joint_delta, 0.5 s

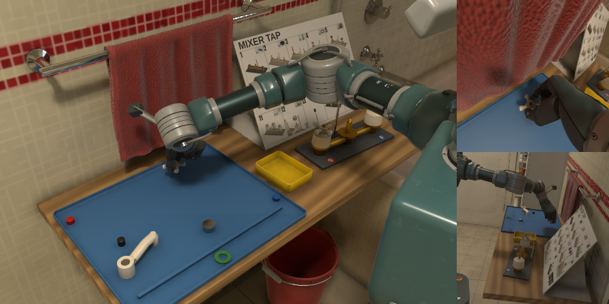R joints 86 28 -101 82 -130 92 -39, 663 -151 53, 29 7 -96, 23 -97 0, 8, tips 15 30 124, 16 62 125, 6 44 63, -10 42 56, -22 42 51. Torso joints 629. Base. Camera 49 486 698, 48 -67 -57, -81 -58 1

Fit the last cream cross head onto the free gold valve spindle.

R551662502720508550505492t501510497i501492498m500500500r500499500l500500500 B500500500
